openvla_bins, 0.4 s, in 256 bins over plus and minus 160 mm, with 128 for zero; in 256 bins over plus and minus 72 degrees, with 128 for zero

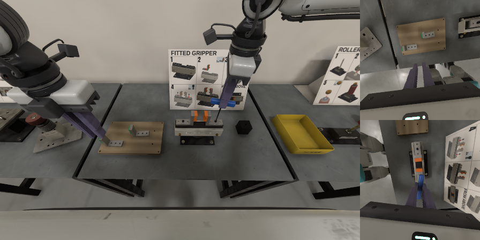R 149 -61 416, 0 61 79, 24 -77 59, 15. L -247 38 355, 0 62 79, 100 1 0, 16. Base. Head 0 52. Camera 1361, 0 -61 -79

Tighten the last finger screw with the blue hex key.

128 126 126 128 124 123 11 128 128 128 128 128 128 32 128 128 128 128 128
